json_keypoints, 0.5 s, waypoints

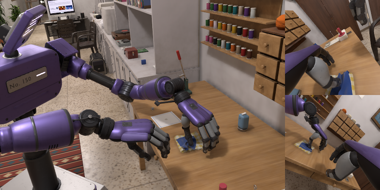R 956 -14 148, 35 24 -91, 74 52 42, 50, tips 26 44 218, 37 120 219, 7 120 219, -22 121 213, -48 124 191. L 1071 247 45, 16 -8 -98, -89 42 -18, 85, tips 26 -26 218, 37 -137 219, 7 -137 219, -22 -138 213, -48 -142 191. Camera 1422 -812 860, -48 77 -42, 86 50 -9
{"right": {"points": [914.8, -43.3, 256.9, 930.3, -32.5, 133.3, 982.5, 4.3, 163.2], "thumb": [26.4, 43.7, 218.0], "index": [36.6, 120.2, 219.4], "middle": [6.8, 120.5, 219.0], "ring": [-21.9, 121.0, 212.9], "little": [-48.1, 124.1, 190.9]}, "left": {"points": [1051.6, 255.9, 162.9, 1024.1, 268.5, 35.4, 1117.8, 224.8, 54.2], "thumb": [26.4, -25.9, 217.9], "index": [36.6, -137.3, 219.1], "middle": [6.7, -137.3, 219.2], "ring": [-22.0, -138.2, 212.6], "little": [-48.2, -142.0, 191.5]}}

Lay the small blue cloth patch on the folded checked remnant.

{"right": {"points": [914.8, -43.2, 256.8, 930.1, -32.5, 133.1, 982.6, 4.5, 163.1], "thumb": [26.5, 43.7, 218.0], "ring": [-22.0, 121.2, 212.9], "little": [-48.1, 124.2, 191.0]}, "left": {"points": [1080.7, 271.0, 163.5, 1053.1, 283.6, 36.0, 1147.0, 239.9, 54.9], "thumb": [26.1, -25.8, 217.1], "ring": [-21.6, -138.1, 212.5], "little": [-48.3, -142.2, 191.4]}}
